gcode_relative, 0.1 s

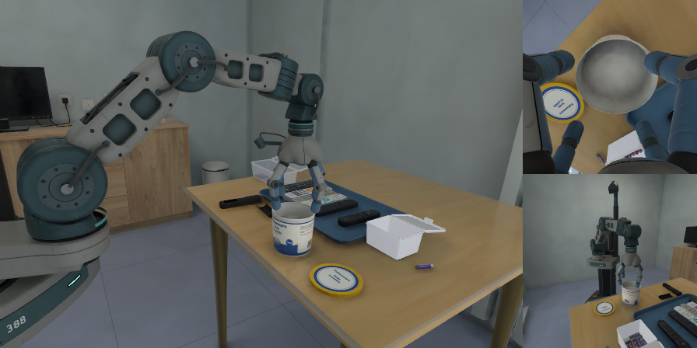R 522 447 146, 0 0 -100, 65 76 0, 107, tips 0 -64 158, 62 0 158, 0 62 158, -62 0 158. Camera 619 -315 443, -23 93 -30, 97 24 1

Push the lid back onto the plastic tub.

G91 G1 X6.7 Y-7.5 Z0.4 A0.0 B0.0 C3.2 S124.2
